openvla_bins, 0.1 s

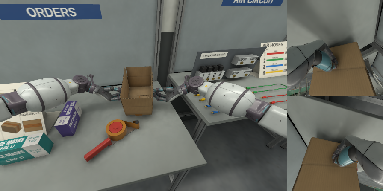R 75 -27 736, -98 -21 0, -17 79 59, 0, tips 20 55 152, 30 65 154, 6 60 153. L -140 -29 738, 98 -19 -2, -17 -79 -59, 0, tips 18 -53 152, 26 -64 154, 6 -62 153. Base. Head 0 38. Camera 567, 0 -79 -62

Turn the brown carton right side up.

128 129 129 119 127 128 0 128 128 128 128 128 128 128 128 128 128 129 129 120 128 129 0 128 128 128 128 128 128 128 128 128 128 128 128 128 128
